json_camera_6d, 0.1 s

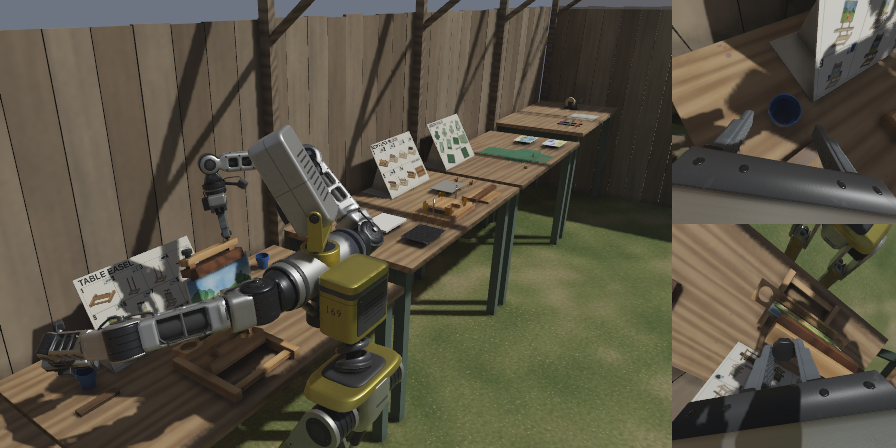R -331 23 1660, 19 95 25, 18 22 -96, 29. L -711 398 1528, -10 47 88, 99 -6 15, 82. Base. Camera 1036, 0 -93 -38
{"right": {"position": [-0.331, 0.023, 1.660], "rotation": [0.966, -0.223, 0.130, 0.180, 0.219, -0.959], "gripper": 0.029}, "left": {"position": [-0.711, 0.398, 1.528], "rotation": [-0.124, -0.880, 0.458, 0.987, -0.061, 0.149], "gripper": 0.082}, "base": [0.000, 0.000, 0.000]}

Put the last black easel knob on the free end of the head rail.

{"right": {"position": [-0.330, 0.024, 1.661], "rotation": [0.953, -0.103, -0.283, -0.242, 0.297, -0.924], "gripper": 0.000}, "left": {"position": [-0.710, 0.398, 1.529], "rotation": [-0.124, -0.880, 0.458, 0.987, -0.061, 0.148], "gripper": 0.082}, "base": [0.000, 0.000, 0.000]}
